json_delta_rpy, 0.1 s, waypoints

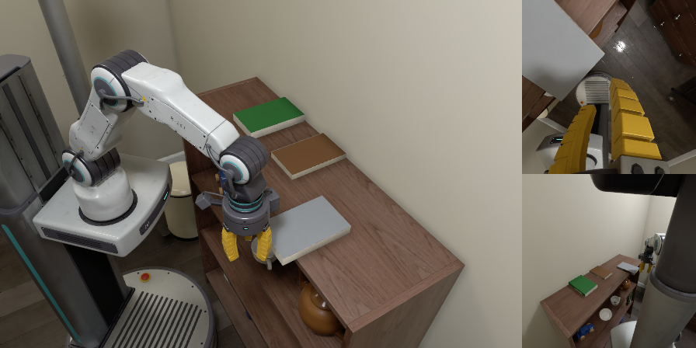R 495 -133 1089, 0 0 -100, 27 -96 0, 46. Camera 659 -627 1785, -19 71 -68, 96 26 0

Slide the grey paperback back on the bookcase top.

{"arm": {"position": {"x": 15.1, "y": 13.5, "z": -23.1}, "rotation": {"roll": 0.0, "pitch": 0.0, "yaw": -0.5}, "grip": 0.44}}
